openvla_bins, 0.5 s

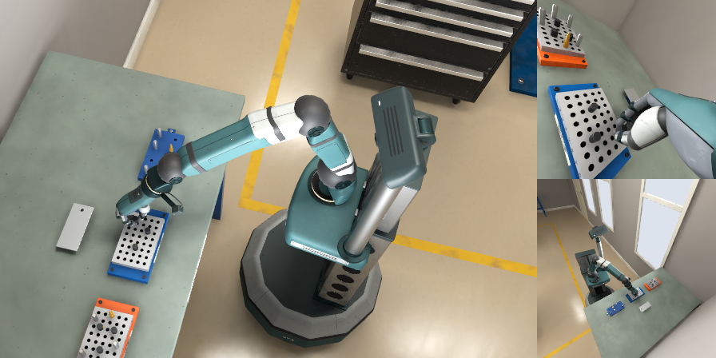R -359 107 1627, -10 47 87, -95 20 -22, 7, tips 15 34 124, 24 56 125, 6 57 125. Base. Camera 2451, 10 -48 -87

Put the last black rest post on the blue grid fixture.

126 136 132 129 128 127 0 128 128 128 128 128 128 128 128 128 128 128 128
